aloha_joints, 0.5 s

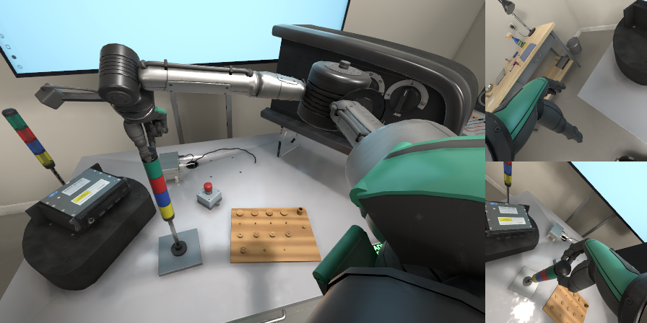R joints 91 46 -82 109 57 -95 84, 510 -167 1195, -1 1 -100, 90 -43 -1, 29, tips 15 26 124, 24 71 125, 7 70 125, -10 43 56, -22 42 51. L joints 7 14 -5 119 -9 -96 39, 449 280 1017, -1 0 -100, -82 -57 1, 96, tips 15 12 123, 21 -106 124, 4 -106 125, -13 -107 122, -28 -104 102. Torso joints 412. Base. Head -42 38. Camera 68 -57 1484, 58 -53 -62, -67 -74 1
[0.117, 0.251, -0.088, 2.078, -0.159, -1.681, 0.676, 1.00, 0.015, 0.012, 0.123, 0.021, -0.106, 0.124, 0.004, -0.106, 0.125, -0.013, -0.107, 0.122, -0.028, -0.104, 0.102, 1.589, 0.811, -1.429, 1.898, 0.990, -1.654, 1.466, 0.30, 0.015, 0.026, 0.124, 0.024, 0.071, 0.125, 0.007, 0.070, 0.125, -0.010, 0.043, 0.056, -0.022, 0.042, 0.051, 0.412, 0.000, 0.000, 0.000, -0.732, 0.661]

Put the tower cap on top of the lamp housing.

[0.111, 0.248, -0.086, 2.076, -0.161, -1.673, 0.676, 1.00, 0.015, 0.012, 0.123, 0.021, -0.106, 0.124, 0.004, -0.106, 0.125, -0.013, -0.107, 0.122, -0.028, -0.104, 0.102, 1.614, 0.670, -1.464, 1.782, 0.999, -1.892, 1.801, 0.15, 0.016, 0.037, 0.121, 0.023, 0.063, 0.123, 0.006, 0.064, 0.123, -0.010, 0.044, 0.055, -0.021, 0.041, 0.052, 0.415, 0.000, 0.000, 0.000, -0.732, 0.661]
